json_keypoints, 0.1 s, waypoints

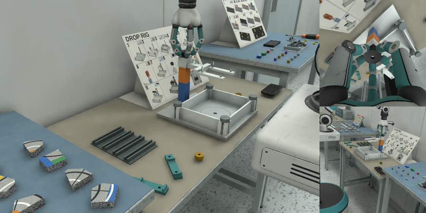R 584 -206 223, 0 0 -100, -99 10 0, 33, tips 0 -25 147, 24 -8 146, 15 20 146, -14 19 147, -23 -8 147. Base. Camera 36 642 471, 56 -71 -42, -79 -62 0
{"arm": {"points": [583.2, -206.0, 343.3, 610.1, -208.4, 223.4, 557.3, -203.0, 223.2], "thumb": [0.0, -24.9, 146.6], "index": [23.6, -7.8, 146.4], "middle": [14.8, 20.5, 146.5], "ring": [-14.0, 18.7, 146.8], "little": [-23.4, -8.2, 147.3]}, "base": [0.0, 0.0, 0.000]}

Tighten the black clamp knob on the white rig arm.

{"arm": {"points": [583.7, -206.1, 344.6, 609.4, -208.2, 224.6, 558.7, -203.3, 224.5], "thumb": [0.0, -25.0, 146.6], "index": [23.7, -7.8, 146.4], "middle": [14.9, 20.5, 146.5], "ring": [-14.1, 18.7, 146.8], "little": [-23.5, -8.3, 147.4]}, "base": [-0.3, -0.2, 0.000]}
